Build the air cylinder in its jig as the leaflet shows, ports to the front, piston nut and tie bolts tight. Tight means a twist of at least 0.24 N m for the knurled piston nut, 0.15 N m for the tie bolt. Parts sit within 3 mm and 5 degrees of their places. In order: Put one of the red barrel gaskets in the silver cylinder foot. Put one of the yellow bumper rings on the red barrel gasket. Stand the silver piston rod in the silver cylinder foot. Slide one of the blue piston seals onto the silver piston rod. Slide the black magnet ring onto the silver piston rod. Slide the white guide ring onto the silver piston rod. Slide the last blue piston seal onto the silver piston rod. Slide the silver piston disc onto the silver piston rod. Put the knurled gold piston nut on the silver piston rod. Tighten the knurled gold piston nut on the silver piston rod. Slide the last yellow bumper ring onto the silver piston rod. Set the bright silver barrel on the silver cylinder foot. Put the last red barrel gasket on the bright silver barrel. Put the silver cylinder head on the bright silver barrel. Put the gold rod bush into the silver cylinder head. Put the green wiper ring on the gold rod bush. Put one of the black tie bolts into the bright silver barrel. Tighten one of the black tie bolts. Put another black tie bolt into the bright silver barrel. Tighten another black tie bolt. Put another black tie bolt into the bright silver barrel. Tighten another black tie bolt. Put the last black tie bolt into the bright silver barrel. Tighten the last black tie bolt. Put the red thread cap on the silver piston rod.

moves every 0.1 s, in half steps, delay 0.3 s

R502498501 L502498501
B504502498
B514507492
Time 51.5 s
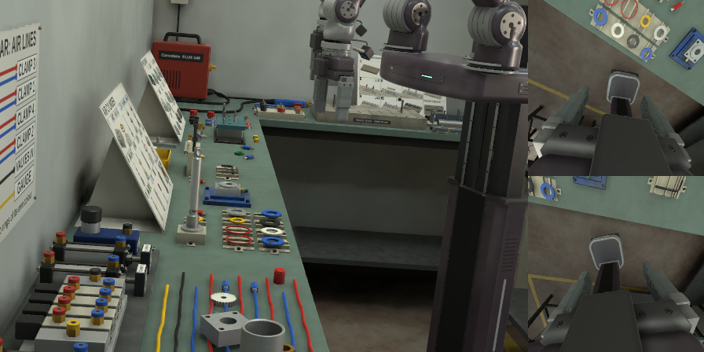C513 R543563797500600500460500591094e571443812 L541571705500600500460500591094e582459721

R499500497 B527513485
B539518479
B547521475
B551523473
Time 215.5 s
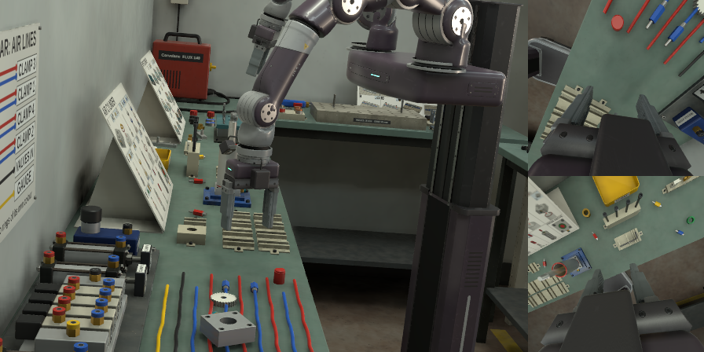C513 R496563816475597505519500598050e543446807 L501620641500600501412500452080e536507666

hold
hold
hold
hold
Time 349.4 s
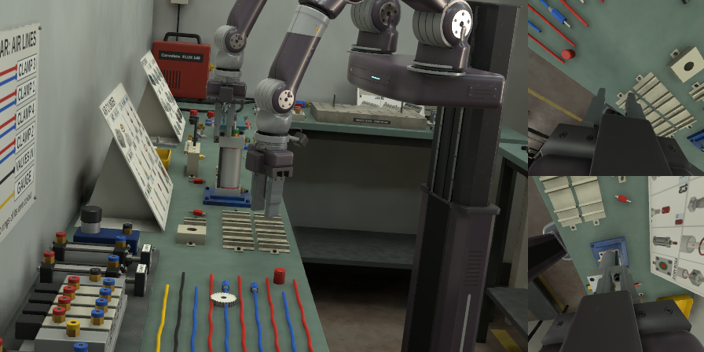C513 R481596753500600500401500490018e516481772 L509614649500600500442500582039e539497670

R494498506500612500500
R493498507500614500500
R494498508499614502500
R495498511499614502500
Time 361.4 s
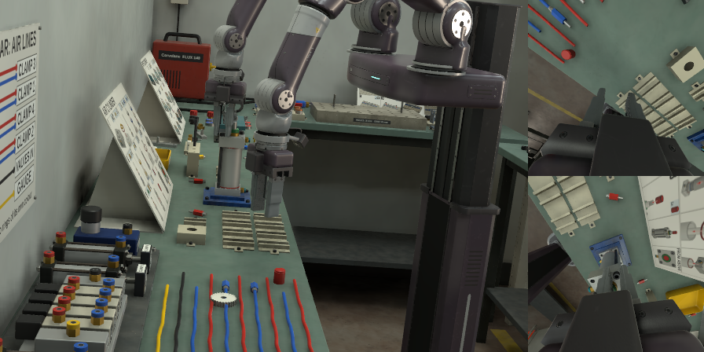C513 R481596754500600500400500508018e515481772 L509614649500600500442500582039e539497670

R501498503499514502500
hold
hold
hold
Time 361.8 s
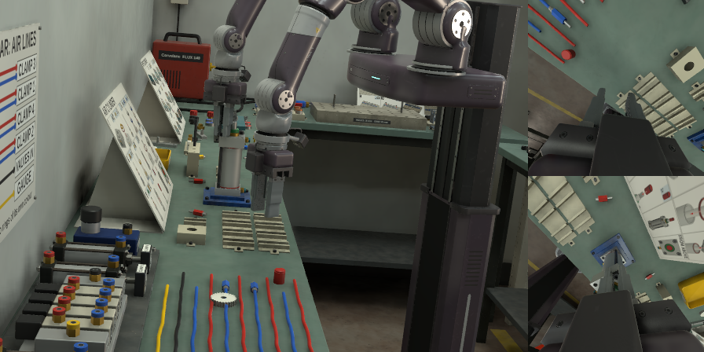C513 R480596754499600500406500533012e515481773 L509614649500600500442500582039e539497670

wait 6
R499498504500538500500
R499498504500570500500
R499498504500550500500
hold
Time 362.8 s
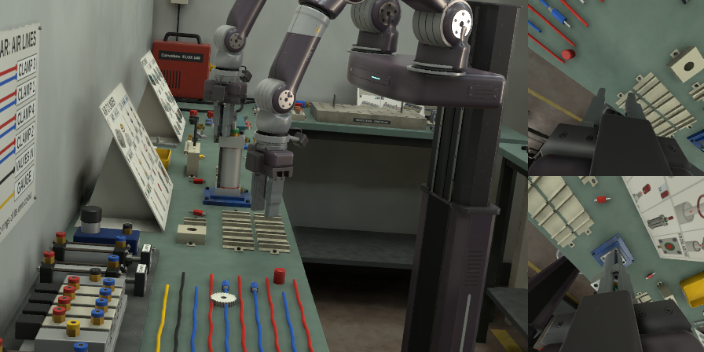C513 R480596754500600500411500545012e515481773 L509614649500600500442500582039e539497670

R501496503500502500500
hold
hold
hold
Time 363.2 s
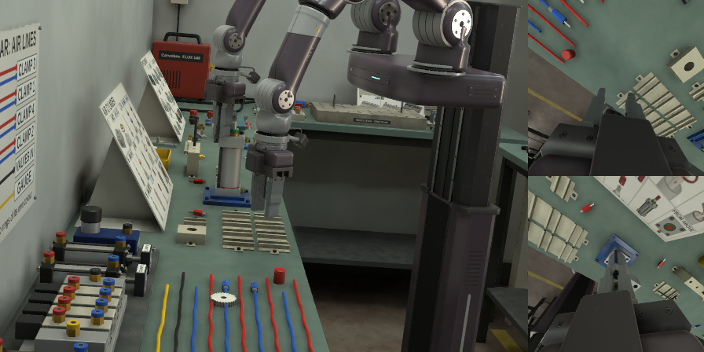C513 R480596754500600500423500564012e515481773 L509614649500600500442500582039e539497670

R499498504500538500500
R498498506500572500500
R498498506500552500500
hold
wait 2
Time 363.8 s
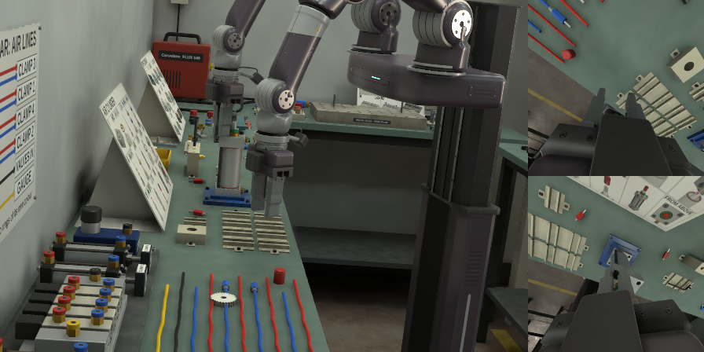C513 R480596754500600500447500585012e515481773 L509614649500600500442500582039e539497670

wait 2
R501498506499538502500
R500498507499570502500
R500498507500550500500
R499498504500518500500
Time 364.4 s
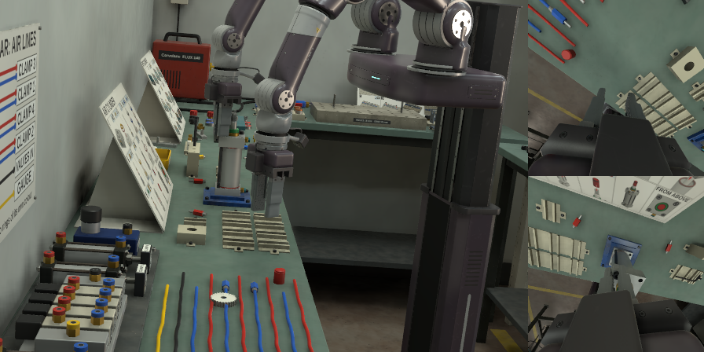C513 R480596754500600500449500586012e515481773 L509614649500600500442500582039e539497670

hold
hold
R502498501500450500514
R503498499500402500505
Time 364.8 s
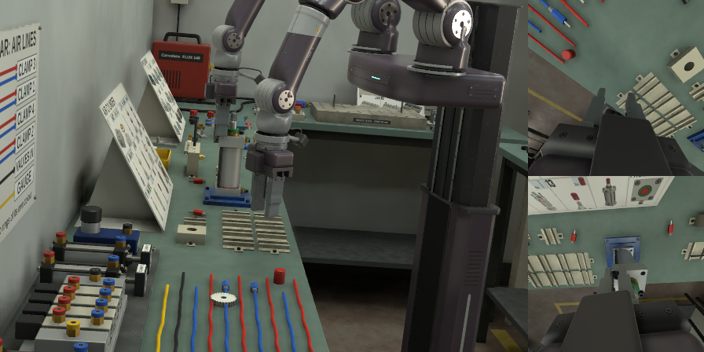C513 R480596755500600500482500598012e515481773 L509614649500600500442500582039e539497670

R506498499500386500500
R508500498500386500500
R508500498502388501500
R507500500502398501500
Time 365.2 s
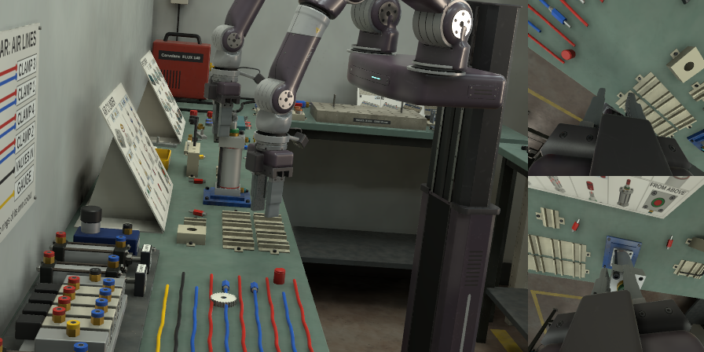C513 R480596754500600500448500585022e515481773 L509614649500600500442500582039e539497670

R504498501500436500500
R502498504500480500483
R499498504500524500500
R499498504500554500500
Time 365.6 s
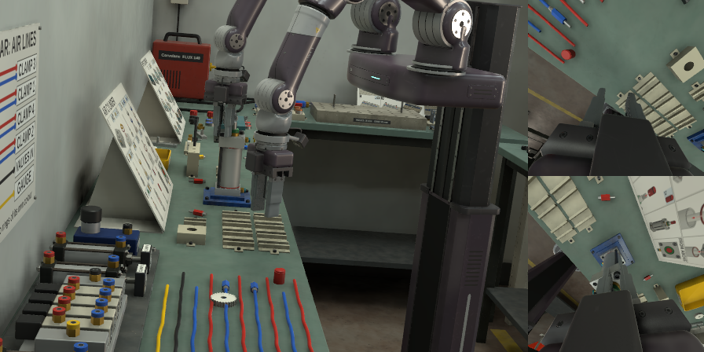C513 R481596754500600501401500512017e515481772 L509614649500600500442500582039e539497670

R499498504500542500500
hold
hold
hold
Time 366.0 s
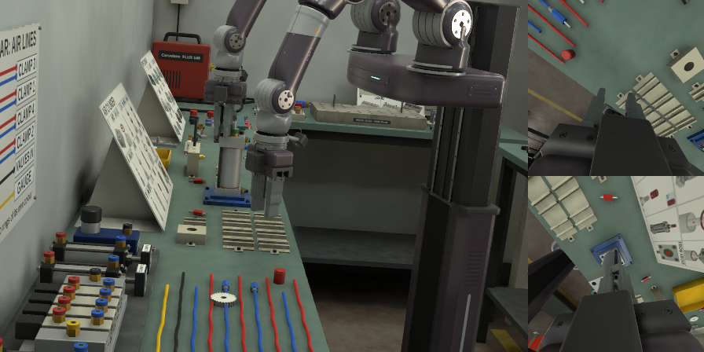C513 R480596753500600500405500531012e515481772 L509614649500600500442500582039e539497670

R501500506499538502500
R499500504499572502500
R499500504500552500500
hold
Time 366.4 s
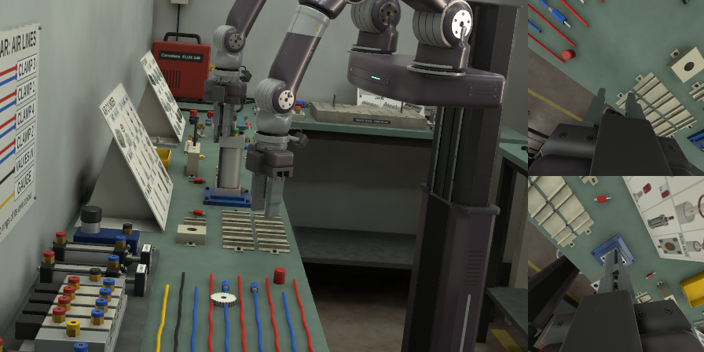C513 R480596754500600500407500537012e515481772 L509614649500600500442500582039e539497670

hold
hold
R501500506500538500500
R500498507500572500500
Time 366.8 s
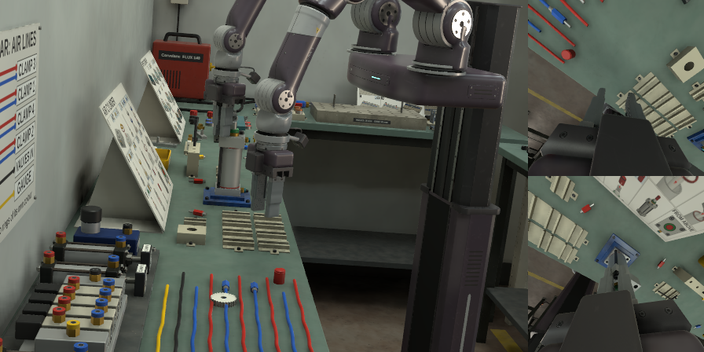C513 R480596754500600500423499564012e515481772 L509614649500600500442500582039e539497670

R500498507500550500500
R501498506500516500500
hold
hold
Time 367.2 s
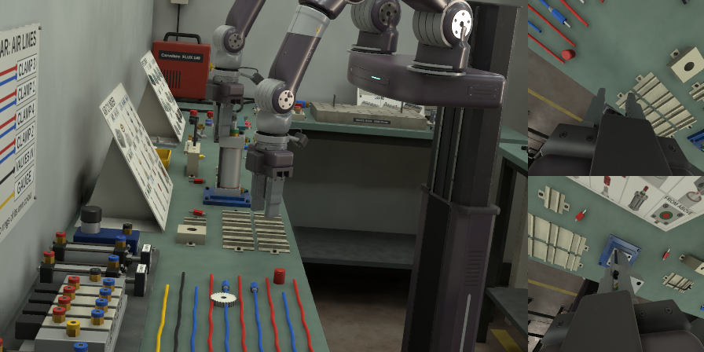C513 R480596754500600500447500585012e515481773 L509614649500600500442500582039e539497670

R501500506500538500500
R500500507500572500500
R501500506500552500500
hold
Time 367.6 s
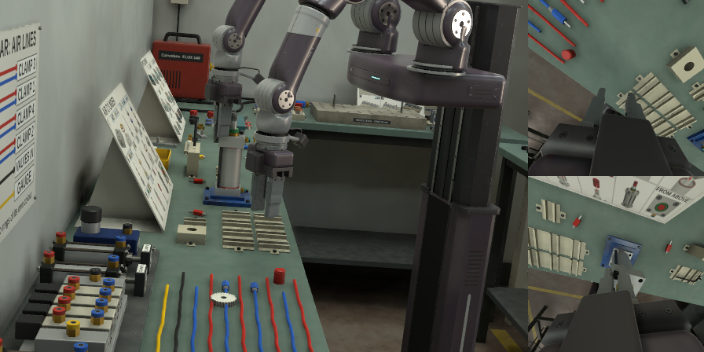C513 R480596754500600500449500586012e515481773 L509614649500600500442500582039e539497670

hold
hold
R502498501500450500514
R503498499500402500505
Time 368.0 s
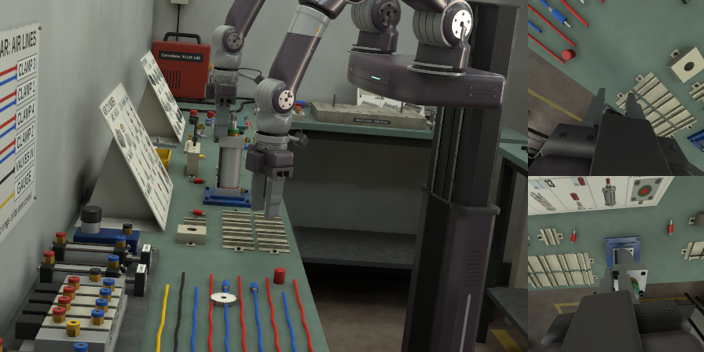C513 R480596754500600500482500598012e515481773 L509614649500600500442500582039e539497670

R503498499500386500500
R506498499500386500500
R507498497500388500500
R506498499500398500500
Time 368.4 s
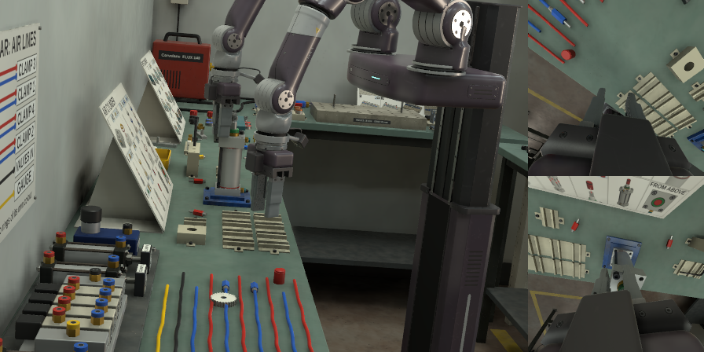C513 R480596754500600500448500585018e515481773 L509614649500600500442500582039e539497670

R504498501500436500500
R503498502500480500483
R501498503500526500500
R499498504500554500500
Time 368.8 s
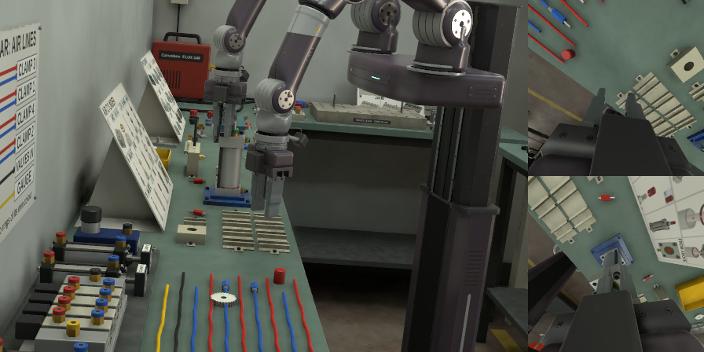C513 R481596754500600500401500517017e515481772 L509614649500600500442500582039e539497670

R499498504499540502500
hold
R502498504500502500500
hold
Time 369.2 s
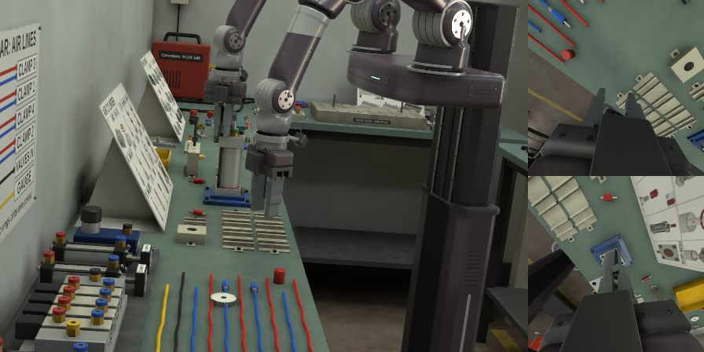C513 R480596753500600500405500531012e515481772 L509614649500600500442500582039e539497670

R501498503500506500500
R499498504500540500500
R499498504500568500500
R499498504500548500500
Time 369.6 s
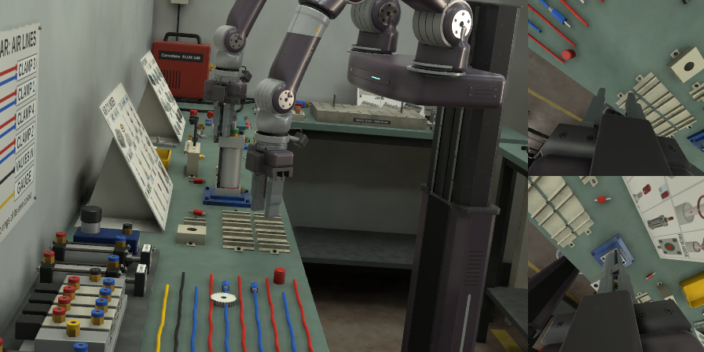C513 R480596753499600500406500533012e515481772 L509614649500600500442500582039e539497670

R499498504500516500500
R501498503
hold
R501498503500508500500
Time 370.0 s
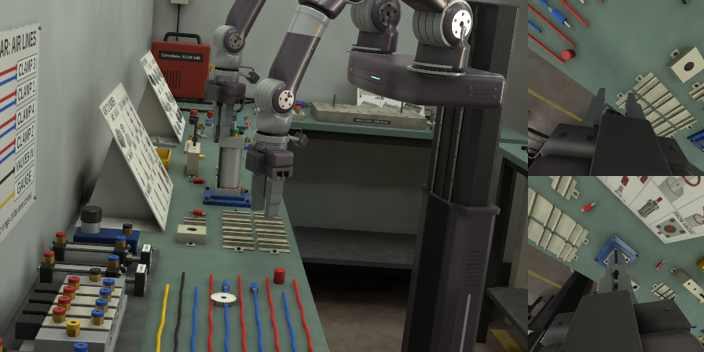C513 R480596754500600500422500562012e515481773 L509614649500600500442500582039e539497670

R499498504500540500500
R498498506500566500500
R499498504499548502500
R499498504499518502500
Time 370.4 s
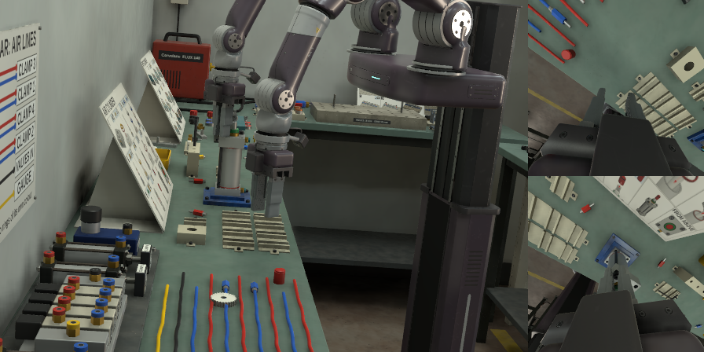C513 R480596754500600500424500565012e515481773 L509614649500600500442500582039e539497670

hold
hold
R501498506500538500500
R500498507500572500500
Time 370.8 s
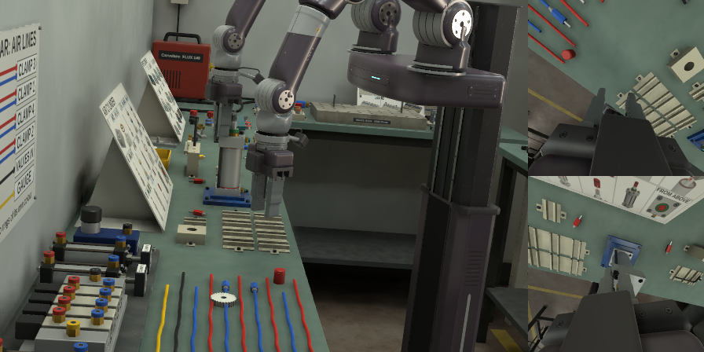C513 R480596754500600500449500586012e515481773 L509614649500600500442500582039e539497670

R500498507500552500500
hold
hold
hold
